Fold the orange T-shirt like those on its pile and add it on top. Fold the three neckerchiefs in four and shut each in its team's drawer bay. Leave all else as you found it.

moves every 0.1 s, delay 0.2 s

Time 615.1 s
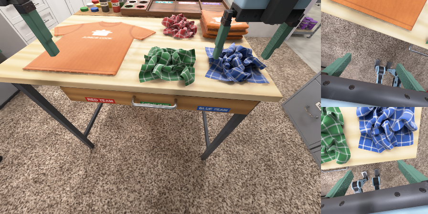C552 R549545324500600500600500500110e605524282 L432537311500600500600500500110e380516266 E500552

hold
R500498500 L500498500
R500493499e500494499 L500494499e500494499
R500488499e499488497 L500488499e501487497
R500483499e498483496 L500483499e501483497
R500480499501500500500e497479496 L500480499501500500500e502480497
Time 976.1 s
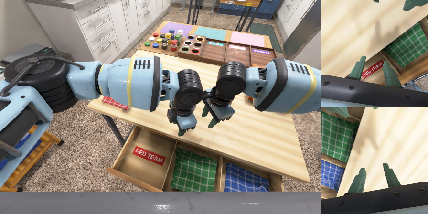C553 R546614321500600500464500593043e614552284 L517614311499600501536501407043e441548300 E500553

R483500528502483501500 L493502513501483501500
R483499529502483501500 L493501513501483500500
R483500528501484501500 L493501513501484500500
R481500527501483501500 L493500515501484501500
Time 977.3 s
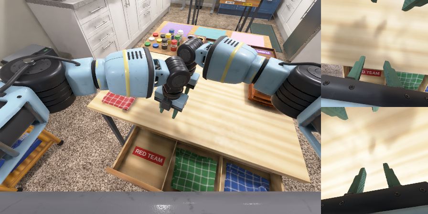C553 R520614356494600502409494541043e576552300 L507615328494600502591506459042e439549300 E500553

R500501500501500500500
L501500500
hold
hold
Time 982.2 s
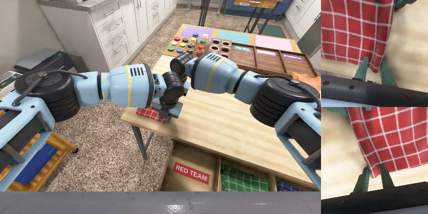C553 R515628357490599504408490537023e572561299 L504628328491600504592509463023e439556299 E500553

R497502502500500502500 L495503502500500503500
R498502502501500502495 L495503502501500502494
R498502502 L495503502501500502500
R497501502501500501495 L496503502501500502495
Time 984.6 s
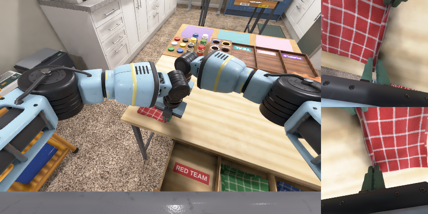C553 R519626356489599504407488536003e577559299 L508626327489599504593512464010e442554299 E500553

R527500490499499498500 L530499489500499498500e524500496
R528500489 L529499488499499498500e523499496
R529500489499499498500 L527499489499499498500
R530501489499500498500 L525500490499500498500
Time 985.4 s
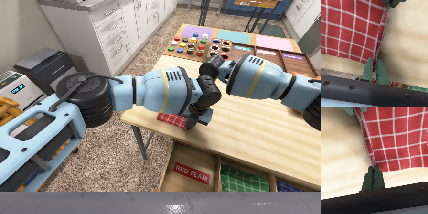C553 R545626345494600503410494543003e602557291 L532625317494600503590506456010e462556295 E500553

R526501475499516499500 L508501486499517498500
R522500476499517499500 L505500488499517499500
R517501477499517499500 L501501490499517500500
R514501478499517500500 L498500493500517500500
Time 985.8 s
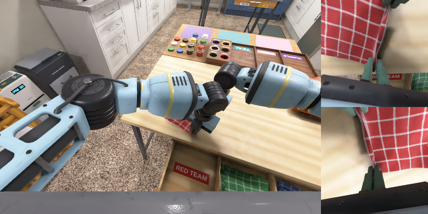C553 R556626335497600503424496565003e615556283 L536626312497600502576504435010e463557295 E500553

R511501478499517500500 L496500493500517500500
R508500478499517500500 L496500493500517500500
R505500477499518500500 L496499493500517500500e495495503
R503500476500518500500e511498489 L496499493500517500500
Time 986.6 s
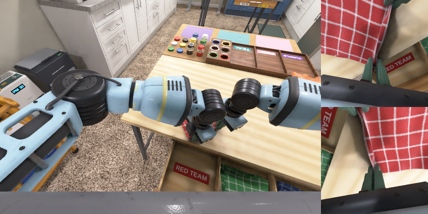C553 R562626315499600504468496595003e627556272 L533626305499600504533504406010e458555297 E500553

R496499476500518500500 L494500495499518500500
R494499475500517500500 L493500495499518501500
R492500476499517500500 L492500496500517500500
R490500479499517500500 L492500497500516500500
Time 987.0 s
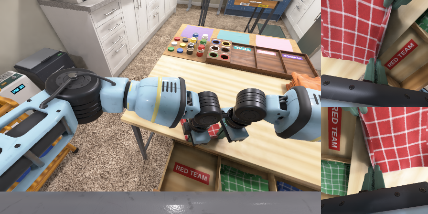C553 R560625304500600504494496600003e629557268 L530626303500600503506503400004e455555298 E500553

R488499480500517500500 L491500498500516500500e492495502
R489499480500517500500 L491500498500517500500e491494502
R489500480500516500500 L492501497500517500500
R490501481499515500500 L493501495500515500500
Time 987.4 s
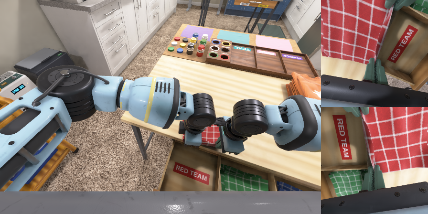C553 R556625295501600504520496598003e628560269 L526626302501600503480504402004e451553299 E500553

R492501484499510500500e497502504 L495500493499509501500
R495501486498504501500 L496501490498503501500
R496502487497500501500 L495501487498500501500
R497502489 L495501487498500501500
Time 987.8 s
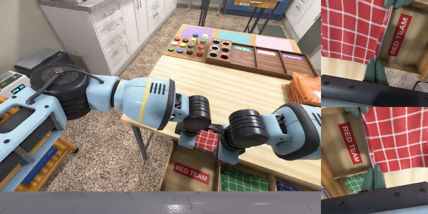C553 R553626288501600503534497594003e627561270 L524626299501600502466502406004e449553299 E500553

R498501493499500500500 L497501492
hold
hold
hold
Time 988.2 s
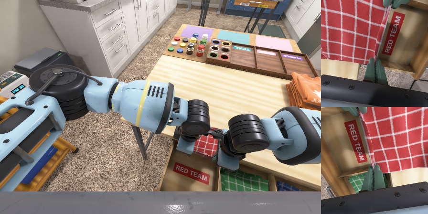C553 R552626284500600500534500594003e627562270 L523626295500600500466500406004e448554299 E500553

hold
R499501495 L498500494
R497503490 L495501488
R497504488 L494503486
R498505488 L495505487
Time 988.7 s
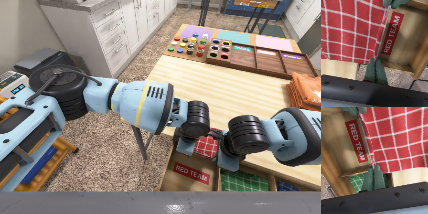C553 R551626283500600500534500594003e627562270 L522626293500600500466500406004e448554299 E500553

R498505487 L496506488e499500500
R496505487 L496506488
R496505487 L495506488
R496506487 L495508487
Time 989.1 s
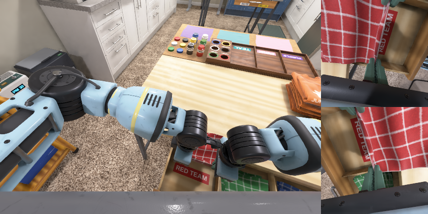C553 R550628277500600500534500594003e626564269 L520628288500600500466500406004e447554299 E500553

R496507486 L495508488
R496509486 L496508489
R496510487 L496509489
R496511488 L495510489
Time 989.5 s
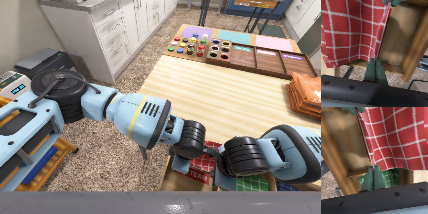C553 R548631272500600500534500594003e625568269 L518632282500600500466500406004e446556299 E500553

R496511488 L495512489
R496512489 L496513490
R496513490 L497513490
R497514491 L497514490
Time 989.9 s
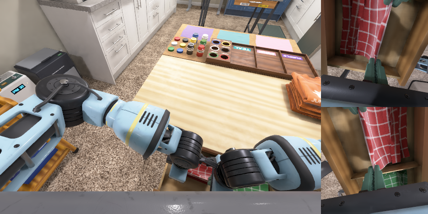C553 R546637266500600500534500594003e622574269 L517637277500600500466500406004e446560298 E500553

R498515492e497507500 L497516491
R498516492 L497517492e502508498
R498515494 L497516493
R498513494 L498514494
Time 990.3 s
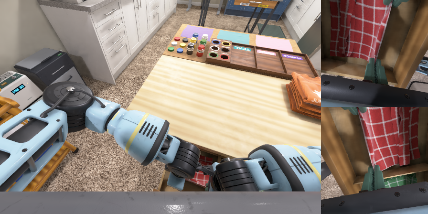C553 R545643262500600500534500594003e621577269 L515644272500600500466500406004e447564297 E500553

R498511494 L497512494
R498509495 L497509495
R498508495 L497507495
R498506496 L498505495
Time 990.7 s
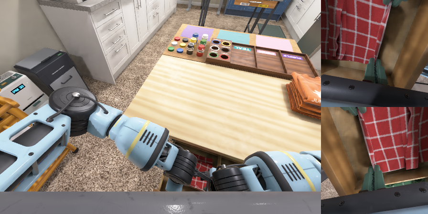C553 R544648260500600500534500594003e619581268 L514649270500600500466500406004e447568296 E500553

R499504498
L499502499
hold
L500501500
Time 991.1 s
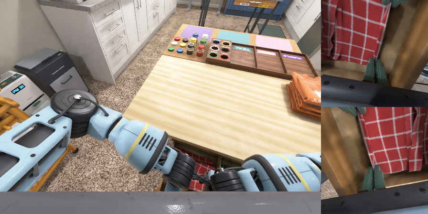C553 R543649259500600500534500594004e619582268 L514650269500600500466500406004e447569296 E500553

R501503500500500500514 L500501501500500500504
R501504499500500500504 L501502500
R501504499 L501502499500500500506
R501502499499500500495 L501501499
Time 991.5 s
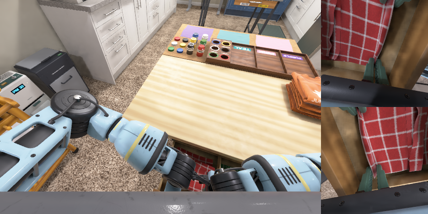C553 R543650258500600500534500594018e619582267 L514651269500600500466500406006e447569295 E500553

R501501499499500500511 L501501499500500500507
R501500498 L501500499499500500500
R500498497499500501507 L500499498498500501507
R499496497498500501500 L499497498498500501500
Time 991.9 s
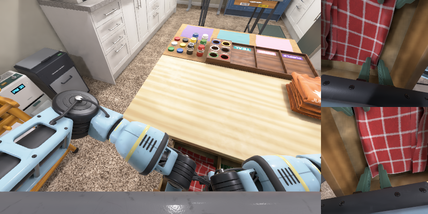C553 R543651258500600500534500594019e619582267 L514651268500600500466500406019e447569295 E500553

R499495498497500501500 L500495498498500501500
R499491500497500501500 L500491499497500501500
R500487501496500501500 L500487500496500501500
R500486501496500502500 L499486501495500501500
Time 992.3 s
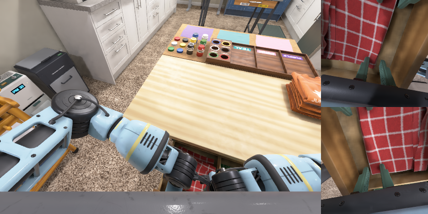C553 R543648257498600496534505594026e620581267 L514649267498600496466496406026e447568295 E500553

R500487502496500502493 L500487501496500501493
R502492505499500500500 L502491504499500501500
R504497510503500499492 L504496509503500499488
R505499514504500498500 L505499515504500499500
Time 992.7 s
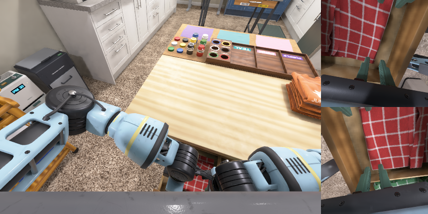C553 R544643258497600491534509594019e622577267 L514643268497600491466491406019e446566296 E500553

R506499516504500498500 L505499517504500499500e502493502
R504499511 L504499512
hold
hold
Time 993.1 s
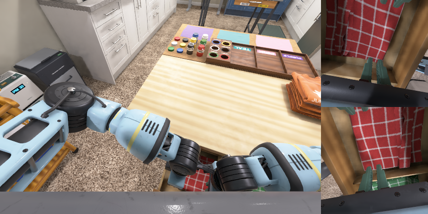C553 R546642264499600496534504594012e622576268 L516643274498600496466496406012e447563297 E500553

hold
R500501500
L500501500
R500505499502500500500 L500505499502500499500
R500509498503500499500 L500509498503500499500
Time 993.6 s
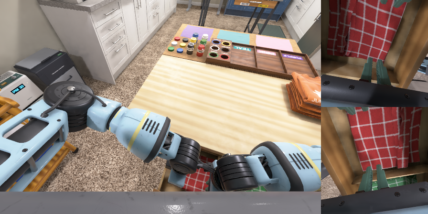C553 R546643264499600496534504594012e622576268 L516643274499600496466496406012e447563297 E500553

R500510498503500499500 L500511497503500499500
R500510499503500499500 L500511499503500499500
R500511500e497503501 L500513500502500499500
R500512500 L500514500
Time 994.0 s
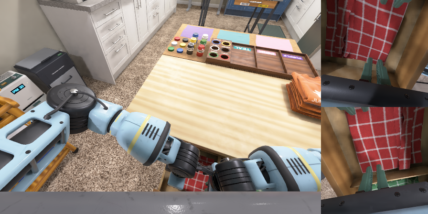C553 R546646263500600500534500594012e621579267 L516647274500600501466501406012e448566296 E500553

R500511501 L500512500
R501509500500500500511 L500508500500500500511
R501504500 L500506500
R501502501500500500519 L501506501500500500520
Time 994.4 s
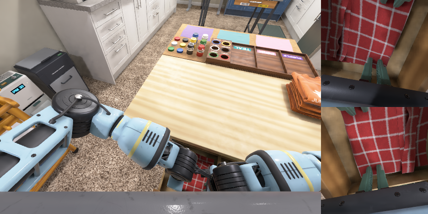C553 R546651263500600501534498594012e621580267 L516651274501600502466502406012e448568295 E500553

R501503503 L501506503
R502503504500500500511 L500507504500500500512
R502503506 L501507506
R503504506500500499511 L501507505500500500511
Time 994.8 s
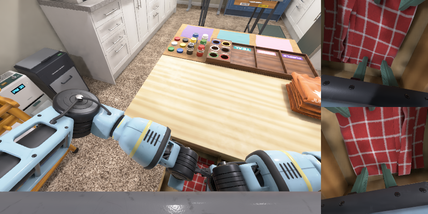C553 R546651264500600501534499594033e621579267 L517651274500600501466501406033e448568295 E500553

R504504509 L502507508
R504504508500500500511 L502507507500500500512
R505504510 L502506509
R505504510501501499510 L502506509501499499511
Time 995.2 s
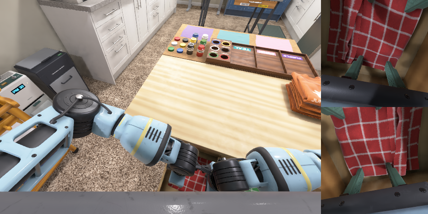C553 R547651267500600501533499594061e622578267 L518651278500600501466501406060e449568296 E500553

R504504511 L503506510
R504504510501500499511 L503506509501500500511
R504504510 L503506509
R503504508501500500510 L502506508501500499511
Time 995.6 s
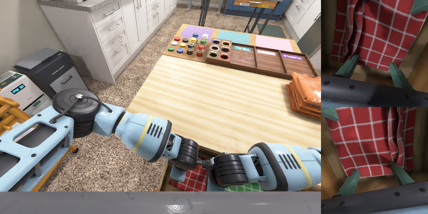C553 R548651271500600501534499594082e623576267 L519651281500600501466501406081e449568296 E500553

R503504507 L502506507
R503504506501500499512 L502506505501500500511e503499500
R503503505 L502506505
R502502503 L501504503
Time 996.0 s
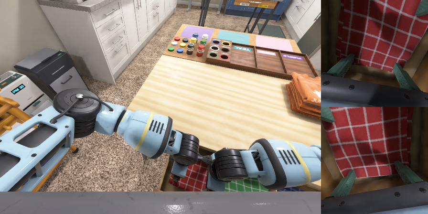C553 R549651273500600501533499594102e623575267 L520651284500600500466500406102e450567296 E500553

R502498503 L501500503
R501492502 L500495502
R500482501 L500485501
R500475500e504486503 L499477500501500499500
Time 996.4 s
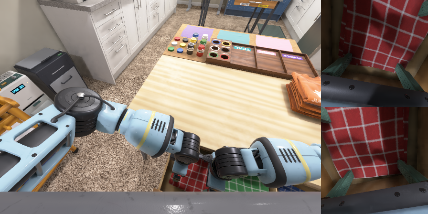C553 R550650274501600501534499594109e623574267 L521651285500600501466501406108e450566296 E500553

R500471501e503484505 L499472500
R499473501 L500472500
R499483500 L500483500
L500494500
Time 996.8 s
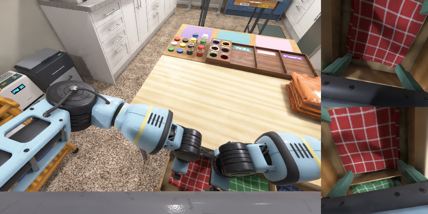C553 R550639275501600501534498594109e625569269 L520641285501600502466502406108e448560298 E500553

hold
hold
hold
R503485504500502500490 L501486504500499500494
R506471508500503500481 L502471509499499500488
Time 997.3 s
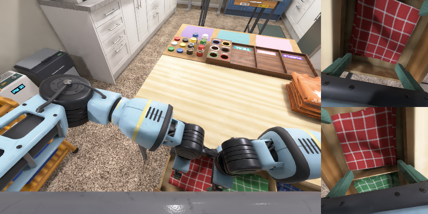C553 R549636275501600501534498594109e625569269 L520637285501600502466502406108e448559298 E500553

R508467510499503501500 L501466511499499500500
R508471510499503501491 L499470509499498501494e496480503
R508475510499503500500 L497474508e496482503
R507481508499502500496 L496479507499498500500e494487502
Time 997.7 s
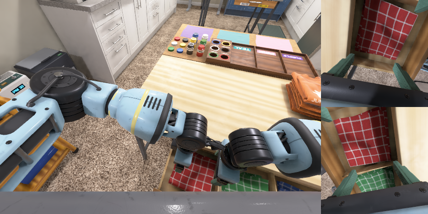C553 R552625278500600501537499593083e629561268 L521626288501600501468501405091e446552299 E500553

R507486508500500500500 L493484505499496500500
R506489509500497500496 L491487503500494500500
R504491508499496500500 L490489503500493500500
R504491508500496500496 L489488504500493500500
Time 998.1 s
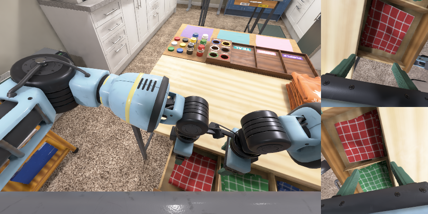C553 R555617282500600500539500592072e631556266 L518617291500600500472500404090e443547300 E500553

R504492507500496500500 L487488504500494500500
R503492506500496500496 L485489504500494500500
R503493507500496500500 L483490505500493500500
R504494507500496500496 L481490506500493501496
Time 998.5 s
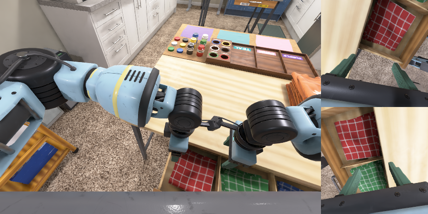C553 R557613285500600500533501595064e632554266 L513612293500600500482500402090e436544300 E500553

R504494506500496500500 L479490506500493501500
R504493506501495500496 L478491505500493500500
R504493506500495499500 L476491505500494500500e475492497
R503494506500496499496e500493501 L473491505500494500500e473491495
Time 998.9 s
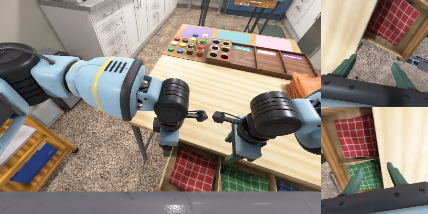C553 R558611288500600500527501596060e632553265 L505608295500600500492500400086e429542300 E500553

R503495506500496500500 L471492504499493500500e470493493
R503495506500496500496 L469493504500493500500
R504496505500496500500 L467495503500493501500
R504495505500496500496 L467493503500494500500
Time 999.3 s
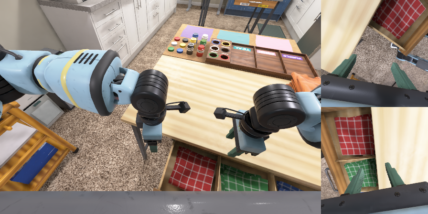C553 R560608291500600500520500598048e633551265 L492604297500600500503500400086e414539297 E500553

R504496505500496500500 L466493504500494500500
R503496504500496500496 L464495506500493500496
R502497504500496500500 L463496505499493500500
R502497505500496500496 L461495504499493501500e465495479
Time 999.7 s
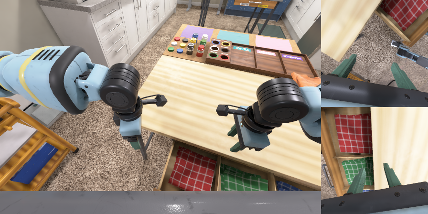C553 R561606293500600500514500599040e633550265 L477601298500600500513500401086e399538290 E500553

R501497505500495500500 L458496503500493501500e465495476
R501498504500495500496 L455498502500494500500e463498471
R501498503500496500500 L453498502500494500500
R501497503500496500496 L451497503500493501500
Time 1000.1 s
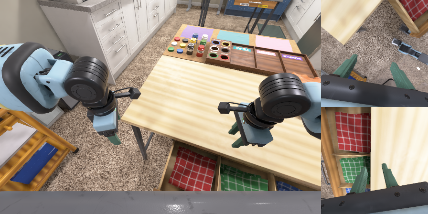C553 R562604295500600500507500600032e633549265 L459599300500600500523500403082e383536279 E500553

R501499502500496500500 L449500501500493501503
R501501502500496500500 L451501499500494500500
L469501498500496500497
hold
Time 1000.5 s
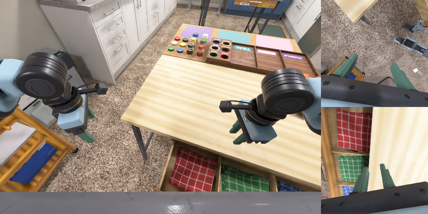C553 R563603296500600500500500600028e633548265 L437598300500600500533500406085e368538261 E500553

L500500500
hold
hold
hold
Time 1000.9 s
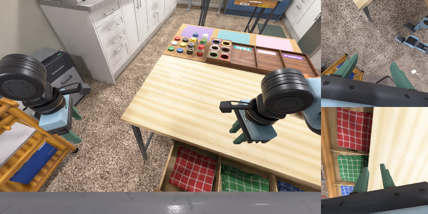C553 R563603296500600500499500600028e633548265 L432598299500600500535500406080e366538259 E500553

hold
hold
L501500501
hold
hold
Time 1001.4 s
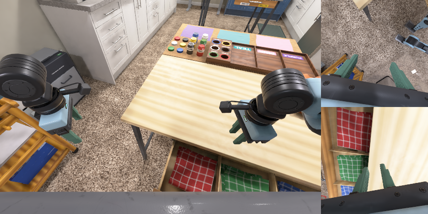C553 R563603296500600500499500600028e633548265 L432598299500600500535500406080e367538259 E500553

hold
B499498499
B495494494
B489489488
B484484483
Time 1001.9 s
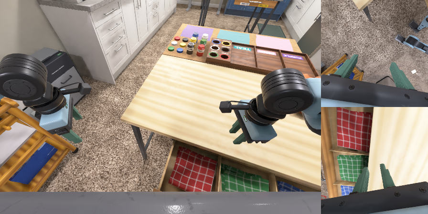C553 R563603296500600500499500600028e634548263 L433598300500600500535500406080e368538259 E500553

B479479478
B475475473
B471471469
B468469465
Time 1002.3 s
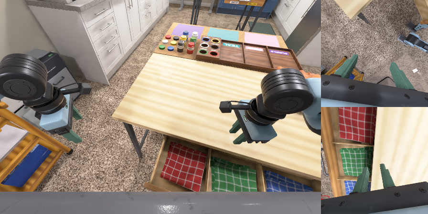C553 R563603296500600500499500600028e634548264 L433598300500600500535500406080e367538259 E500553

B466467463
B465466462
B466466463
B467467464
